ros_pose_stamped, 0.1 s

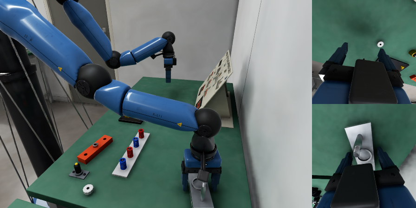R 645 -351 22, 0 0 -100, 100 5 0, 78. L 544 333 121, 0 0 -100, 0 -100 0, 94. Base. Camera 556 -762 512, -7 88 -46, 100 7 -3
right_pose: {position: {x: 0.6448, y: -0.3515, z: 0.0218}, orientation: {x: 0.689, y: 0.725, z: -0.002, w: 0.000}}
right_gripper: {position: 0.0780}
left_pose: {position: {x: 0.5440, y: 0.3329, z: 0.1207}, orientation: {x: -1.000, y: 0.000, z: 0.000, w: 0.000}}
left_gripper: {position: 0.0940}
base: {forward: 0.0000, left: 0.0000, turn_left: 0.000}

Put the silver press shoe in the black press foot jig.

right_pose: {position: {x: 0.6455, y: -0.3526, z: 0.0157}, orientation: {x: 0.689, y: 0.725, z: -0.001, w: 0.002}}
left_pose: {position: {x: 0.5442, y: 0.3331, z: 0.1207}, orientation: {x: -1.000, y: 0.000, z: 0.000, w: 0.000}}
base: {forward: -0.0001, left: -0.0001, turn_left: 0.000}
